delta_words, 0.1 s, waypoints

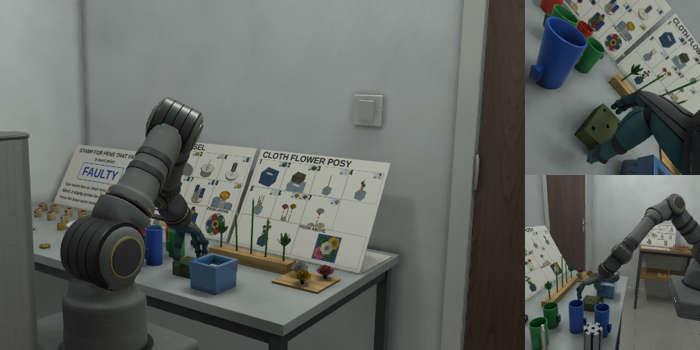R -174 454 1445, -1 100 0, 55 0 84, 76, tips 13 -5 104, 18 84 105, 3 84 105. Base. Camera 491, 0 16 99, 100 -2 0

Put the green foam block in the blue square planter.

R down 2 cw 1 close 1t500500500i500500499m500500500 B500500500
